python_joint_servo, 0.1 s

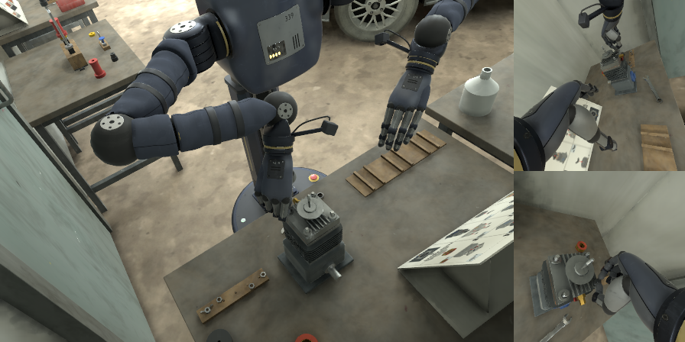R joints 95 51 -103 131 56 -102 124, 452 -236 209, 0 0 -100, 71 -71 0, 2, tips 17 35 106, 18 59 108, 7 45 71, -10 41 64, -21 41 57. L joints 84 57 -87 126 82 -43 9, 440 75 248, 3 -19 -98, -47 87 -18, 96, tips 15 14 122, 21 -109 123, 4 -109 124, -13 -109 121, -28 -107 100. Torso joints 699. Base. Camera 896 -456 894, -63 25 -74, 52 84 -16
right.servo_j([1.660, 0.893, -1.803, 2.280, 0.971, -1.779, 2.157])
right.gripper.move(0.002)
right.move_thumb(0.017, 0.035, 0.106)
right.move_index(0.018, 0.059, 0.108)
right.move_middle(0.007, 0.045, 0.071)
right.move_ring(-0.010, 0.041, 0.064)
right.move_little(-0.021, 0.041, 0.057)
left.servo_j([1.458, 0.992, -1.511, 2.192, 1.437, -0.751, 0.163])
left.gripper.move(0.096)
left.move_thumb(0.015, 0.014, 0.122)
left.move_index(0.021, -0.109, 0.123)
left.move_middle(0.004, -0.109, 0.124)
left.move_ring(-0.013, -0.109, 0.121)
left.move_little(-0.028, -0.107, 0.100)
torso.move(0.699)
base.move(0.000, 0.000, 0.000)

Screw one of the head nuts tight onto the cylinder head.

right.servo_j([1.659, 0.891, -1.804, 2.279, 0.970, -1.779, 2.158])
right.gripper.move(0.003)
right.move_thumb(0.019, 0.034, 0.105)
right.move_index(0.018, 0.061, 0.108)
right.move_little(-0.021, 0.041, 0.056)
left.servo_j([1.458, 0.993, -1.511, 2.191, 1.438, -0.751, 0.161])
left.move_thumb(0.015, 0.015, 0.122)
left.move_index(0.021, -0.108, 0.123)
left.move_ring(-0.013, -0.110, 0.121)
left.move_little(-0.028, -0.107, 0.099)
